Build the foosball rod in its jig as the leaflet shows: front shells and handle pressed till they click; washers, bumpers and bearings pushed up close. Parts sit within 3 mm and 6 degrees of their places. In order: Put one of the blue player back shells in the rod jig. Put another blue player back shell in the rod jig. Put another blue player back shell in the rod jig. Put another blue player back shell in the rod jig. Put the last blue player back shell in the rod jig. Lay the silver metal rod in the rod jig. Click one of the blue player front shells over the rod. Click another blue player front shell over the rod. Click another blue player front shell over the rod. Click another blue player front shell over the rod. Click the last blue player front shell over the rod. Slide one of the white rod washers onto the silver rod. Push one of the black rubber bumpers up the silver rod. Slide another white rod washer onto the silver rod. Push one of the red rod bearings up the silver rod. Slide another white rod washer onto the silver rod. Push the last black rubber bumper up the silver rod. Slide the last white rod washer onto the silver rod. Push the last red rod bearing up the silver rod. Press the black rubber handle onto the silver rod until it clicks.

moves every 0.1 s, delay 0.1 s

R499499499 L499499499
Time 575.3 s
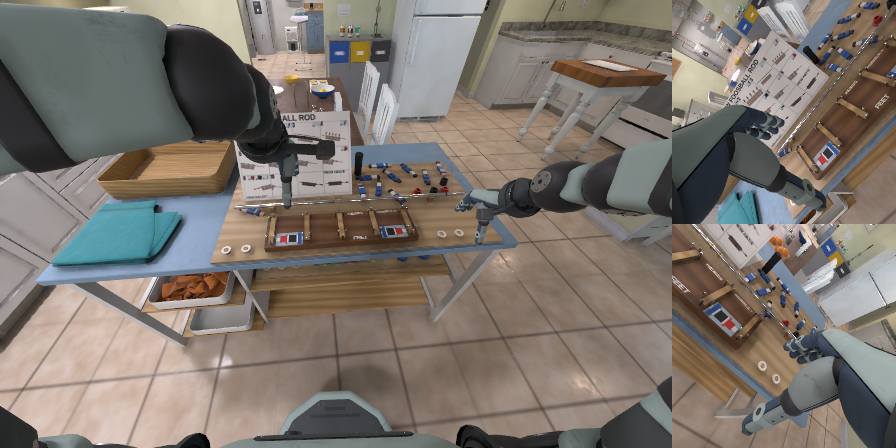C548 R576595331500600501499499600080t513490603i518589604m503589605r489590602e559508251 L480567330500600501502501400080t513510603i518411604m503411605r489410602e436509252

Rm500499500
Ri498500500m500484499r500491501
Ri496500500m500463488r500464495
Ri496500500m501452468r502446473 L500500498
Ri497500500m502463463r502455456
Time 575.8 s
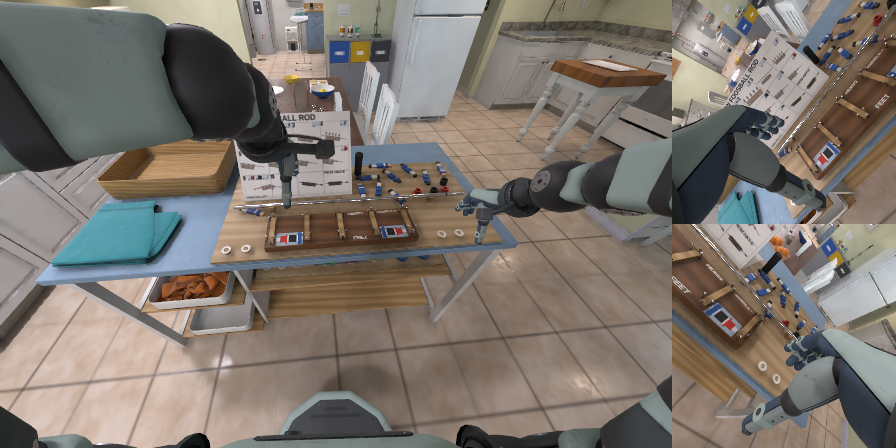C548 R576594331500600501499499600074t513490603i515589604m503564600r489568602e559508251 L480567330500600501502501400080t513510603i518411604m503411605r489410602e436509252

Rm502482472r502478459
Rr501496477
Rm500498494
Rm500500496r500500497
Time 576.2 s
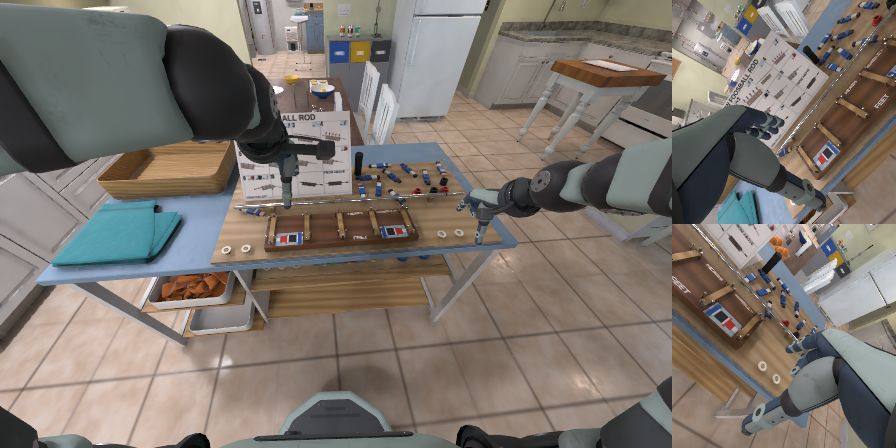C548 R576594331500600501499499600060t513489603i513589604m505536566r492534557e559508251 L480567330500600501502501400080t513510603i518411604m503411605r489410602e436509252

B503499503
Rm500501498 B511497512
R500500500 B522495524
B532493535
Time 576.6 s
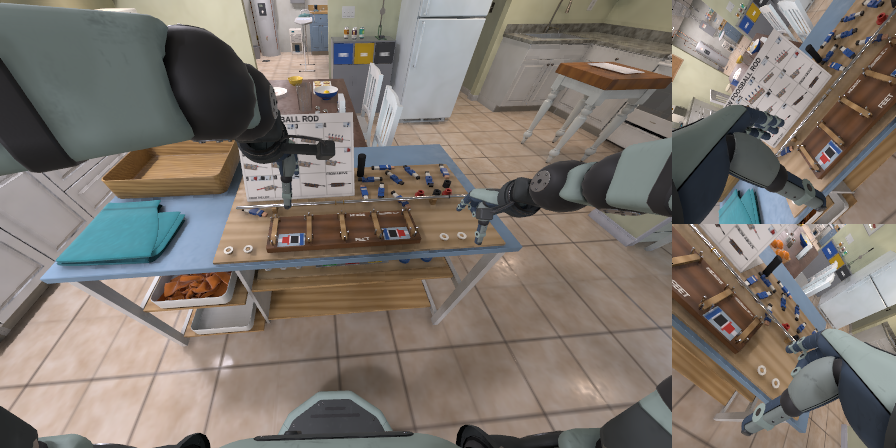C548 R576594332500600501499499600061t513489603i513589604m505537563r491534555e559508251 L480567331500600501502501400080t513510603i518411604m503411605r489410602e436510254

B541492544
B548491552
L499500501 B553490557
B555489560
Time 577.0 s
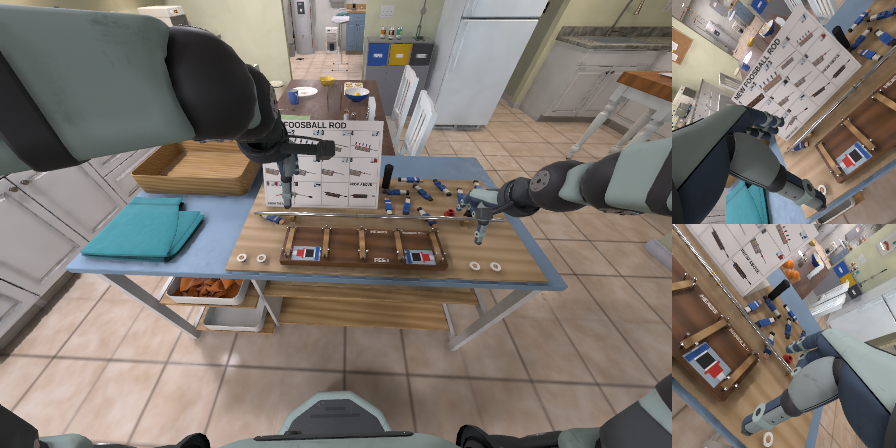C548 R576595331500600501499499600061t513489603i513589604m505537563r491534555e559508252 L480567331500600501502501400080t513510603i518411604m503411605r489410602e436510253

B554489559
B552490556
B547491551
B540492544
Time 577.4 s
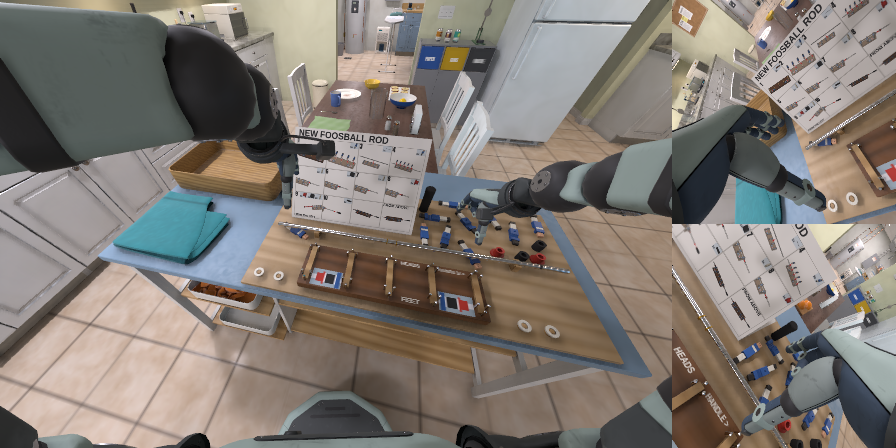C548 R576595331500600500499500600061t513489603i513589604m505537563r491534555e558508250 L480567330500600500502500400080t513510603i518411604m503411605r489410602e435509252

B531493534
B521496522
B510498511
hold
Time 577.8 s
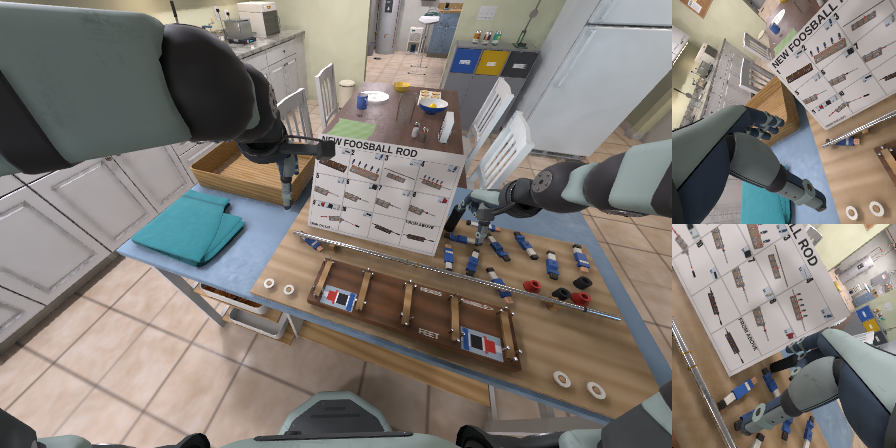C548 R576595330500600500499500600061t513489603i513589604m505537563r491534555e559507248 L480567329500600500502500400080t513510603i518411604m503411605r489410602e436509250

hold
hold
hold
hold
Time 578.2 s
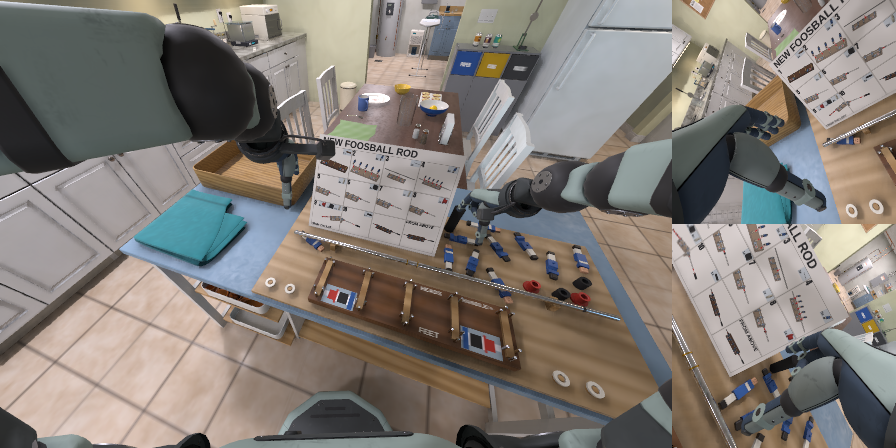C548 R576594331500600501499499600061t513489603i513589604m505537563r491534555e559508252 L480567330500600501502501400080t513510603i518411604m503411605r489410602e436510253

hold
hold
hold
R504505503500502501500t500503501i500498501 L494505497500501500500t500498501i500502501m500503500r500503500e490504506
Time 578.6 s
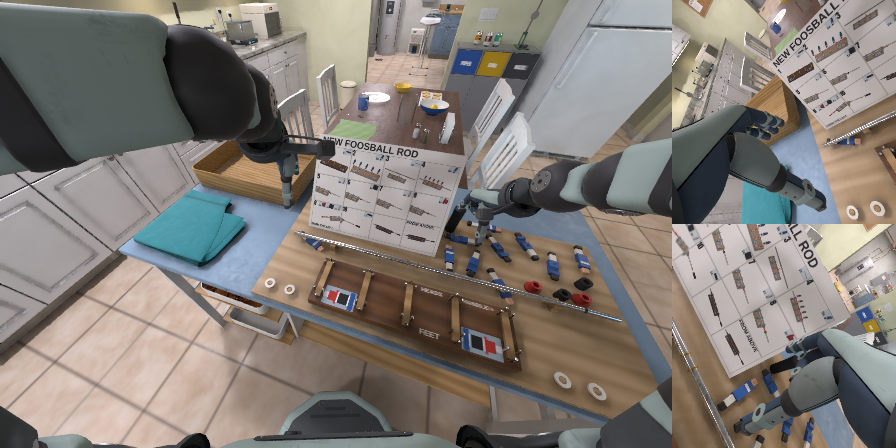C548 R576595331500600501499499600061t513489603i513589604m505537563r491534555e559508251 L480567330500600500502500400080t513510603i518411604m503411605r489410602e436509252

R510514510500504503500t500506501i500494501 L486514497500503500500t500494501i500506501m500506500r500506500e478509511
R518526520500506505500t500509501i500491501 L474526497500505500500t500491501i500509501m500509500r500509500e462516514
R526535527501509506500t500511501i500490501 L465534495500506500500t500489500i500511500m500511500r500510500e453520510
R532543532501512508500t500511500i500491499 L458542492500508500500t500489500i500510500m500511500r500511500
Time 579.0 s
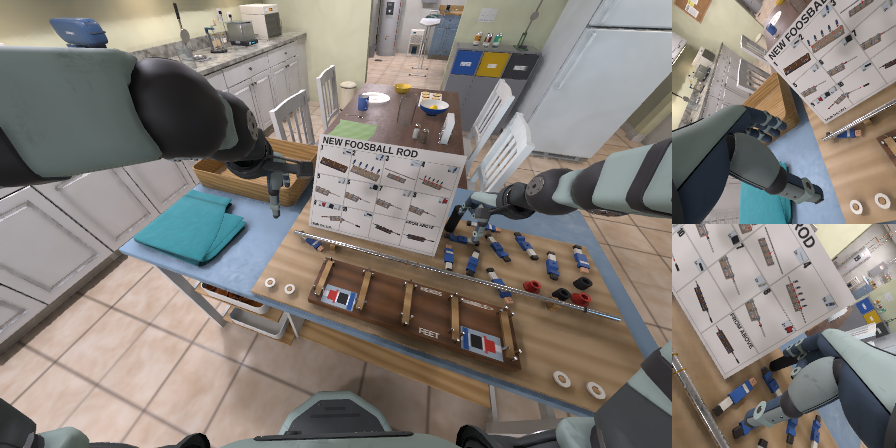C548 R582602337494600501505500600049t513497605i513581606m505537563r491534555e564511258 L473575329500600501497501400072t513503605i518419606m503418605r490417602e427513256

R535546534501513509500t500511500i500491499 L453546489500509500500t500489500i500510500m500512500r500511500
R536548534502513509500t500511500i500490500 L452548489499509500500t500489500i500511500m500511500r500512500
R535547533503512508500t500511500i500490500 L452548490499509500500t500495500i500502500m500501500r500506500
R530544528503511507500t500504500i500495500 L452549490500509500500t501486499i500507500m500503500r500505500
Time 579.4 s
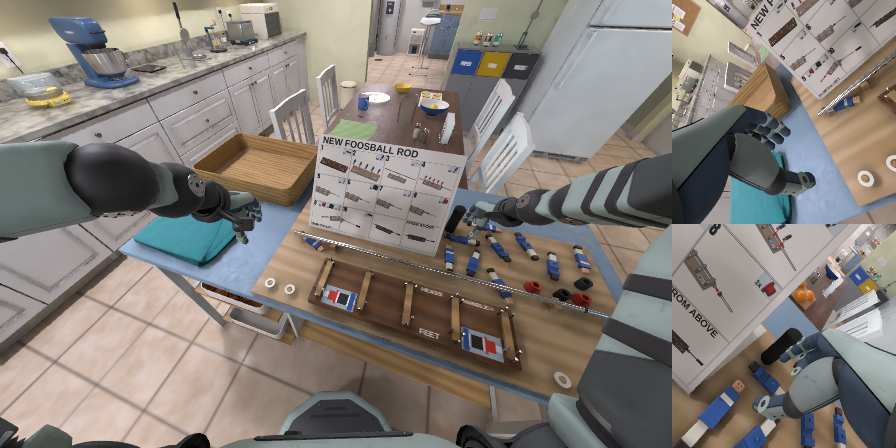C548 R598625354480598505526500597028t513511605i513568605m505537563r491534555e583531279 L450598325500600500482500402045t513490604i518432605m503431605r490432602e399529255

R522537521502509505500t500502500i500495500 L453547490500509500500t500499500i500501500m500502500r500501500
R513525512502505503500t500501500 L455544490500509500500t500498500i500504500m500505500r500503500
R505514505502502501500t500503500 L460539492500508500500t500495499i500504499
R501505501501501500500i500497500 L471528494500505500500t501484497i500510499m500504499
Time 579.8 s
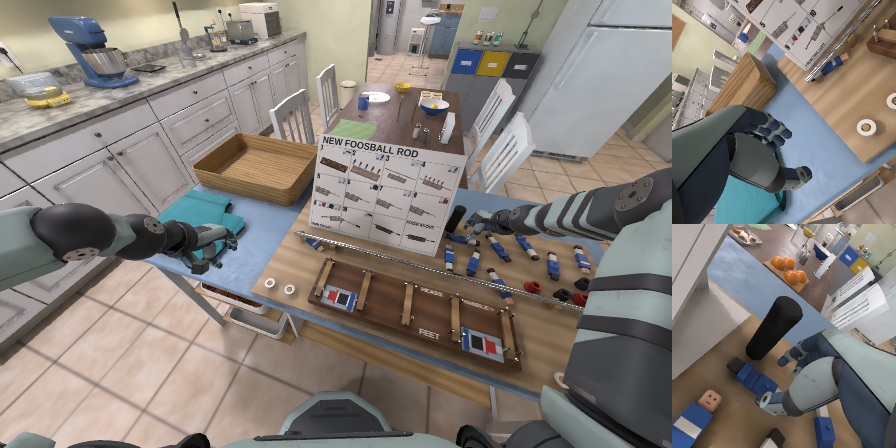C548 R605637360476597509533500594023t513514605i513563605m505537562r491534555e589543285 L432617322500600500470500405038t513485604i518435605m503434605r490434602e382549247

Rt500509498i500490498m500500498r500500498 L482518495500503501500t500499500i500501500m500501500
Rt500501500i500499500m500499500r501500500 L491508498t499506501i500497500
Ri500502500r500500501
Rm500500501r500500501 L500499499500500500500
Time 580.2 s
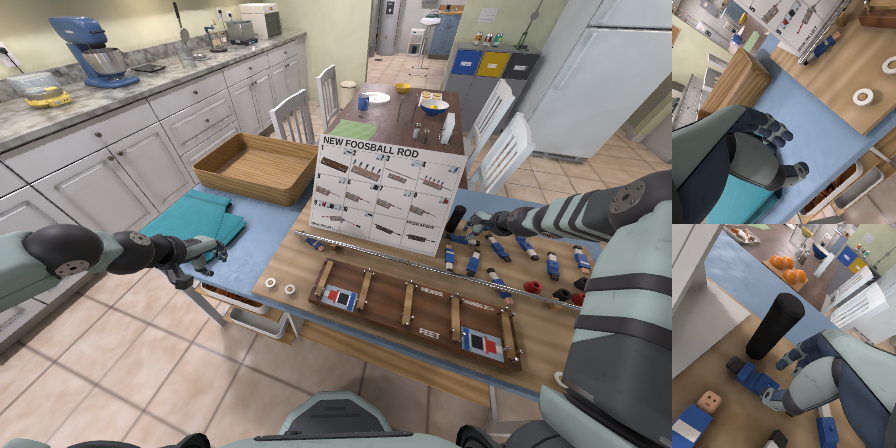C548 R605637361476597509534500594016t513519604i513558605m505536562r492534555e590544286 L427622321500600500468500405034t513483604i518437605m503435605r490435602e379555245

Lt500502500
Ri499501500
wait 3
R500499498 L500498498
hold
